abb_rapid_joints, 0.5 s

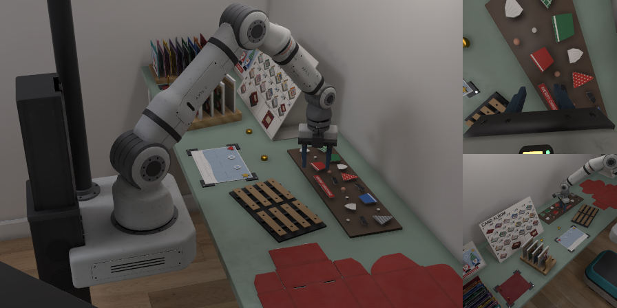R joints -21 44 94 0 41 -46, 602 209 58, 1 0 -100, 92 -39 0, 57. Torso joints 481. Base. Camera -108 -1360 1035, 24 84 -48, 96 -28 0
MoveAbsJ [-21.1,44.0,94.3,0.0,41.3,-45.9], vmax, fine, tool0;
g_MoveTo 56.7;
Set_torso [481.2];
Set_base [0.0,0.0,0.0];

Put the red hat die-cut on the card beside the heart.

MoveAbsJ [-15.2,52.9,76.2,-0.2,50.6,-57.8], vmax, fine, tool0;
